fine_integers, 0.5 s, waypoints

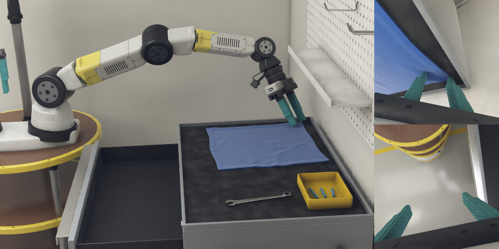R 511 51 1230, 0 0 -100, 0 100 0, 110. L 212 968 979, 36 39 -85, -74 67 0, 43. Camera 2135 568 1726, -93 2 -36, 3 100 -4
51067,5090,123042,-7,-31398,21,11000,21191,96839,97889,-10611,23860,3040,4298

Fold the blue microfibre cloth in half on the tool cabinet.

51069,5106,123039,-8,-31407,11,11000,21288,96883,97569,-10593,23872,3044,2358
